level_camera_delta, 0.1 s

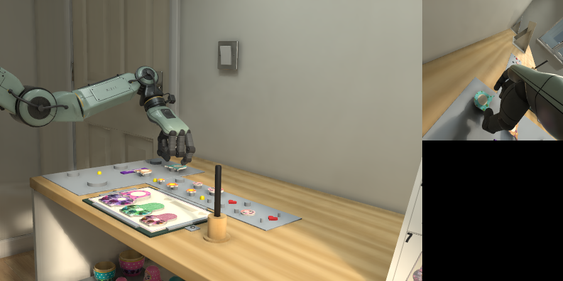R -98 307 1328, 0 100 -1, 70 -1 -71, 34, tips 20 20 135, 21 93 136, 8 52 89, -14 48 80. Camera 1140, 0 18 98, 100 -3 0

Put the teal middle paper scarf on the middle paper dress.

R501507511501500500501t500500500i500500500m500500500r500500500
